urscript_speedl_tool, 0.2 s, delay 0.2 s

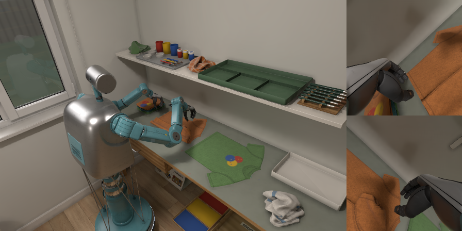R 38 942 1476, 4 100 4, 73 -6 68, 32, tips 15 23 125, 21 70 125, 4 71 125. L -205 945 1696, 0 100 0, -73 0 -68, 31, tips 15 -24 124, 21 -70 125, 4 -70 125. Base. Camera 1875, -5 52 85, 100 9 0

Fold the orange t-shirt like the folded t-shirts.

speedl(in_tool([0.002, -0.046, 0.000, 0.00, 0.00, 0.00]), a=5) # right
rq_move(170) # right
set_thumb([0.000, 0.000, 0.000]) # right
set_index([0.000, 0.000, 0.000]) # right
set_middle([0.000, 0.000, 0.000]) # right
speedl(in_tool([0.000, 0.000, 0.000, 0.00, 0.00, 0.00]), a=5) # left
rq_move(171) # left
set_thumb([0.000, 0.000, 0.000]) # left
set_index([0.000, 0.000, 0.000]) # left
set_middle([0.000, 0.000, 0.000]) # left
set_base([0.042, 0.000, 0.00])
